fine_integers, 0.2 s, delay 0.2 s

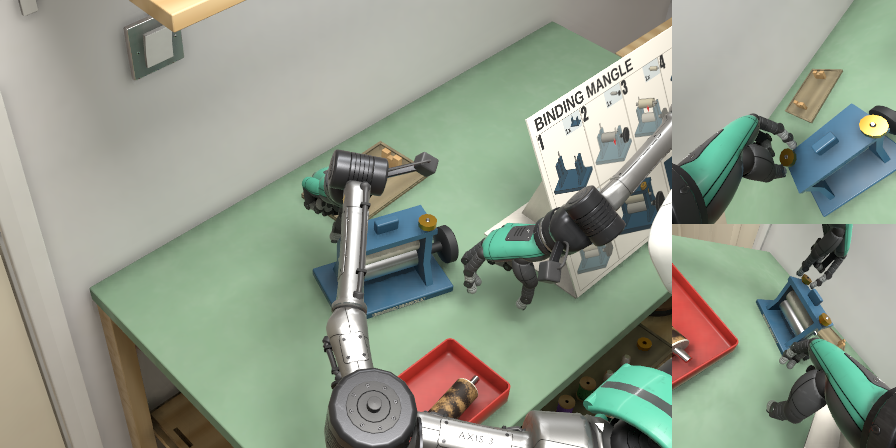R 434 18 883, 0 1 -100, 96 29 0, 59, tips 15 10 124, 24 84 126, 6 84 125, -10 40 66, -21 39 60. L 639 140 953, 0 0 -100, -90 43 0, 5, tips -2 -33 124, 31 -61 125, 6 -44 70, -10 -41 62, -21 -40 56. Base. Camera -108 850 1967, 52 -49 -70, -68 -74 1
43401,1751,88305,-18649,-25249,-71,5912,1515,972,12411,2392,8375,12562,642,8393,12509,-989,4042,6615,-2099,3901,5953,63943,13955,95318,-16709,26600,-5,492,-231,-3267,12432,3134,-6073,12520,641,-4445,6979,-1022,-4142,6242,-2088,-4020,5639,0,0,0

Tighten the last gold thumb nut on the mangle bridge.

43397,1757,88320,-18651,-25251,-73,5943,1512,1027,12410,2388,8305,12562,638,8323,12514,-990,4046,6577,-2080,3901,5963,63938,13954,95343,-16702,26603,-11,1713,1442,-2495,12437,1543,-6849,12516,642,-4446,6990,-1023,-4139,6237,-2058,-4023,5655,17,6,2
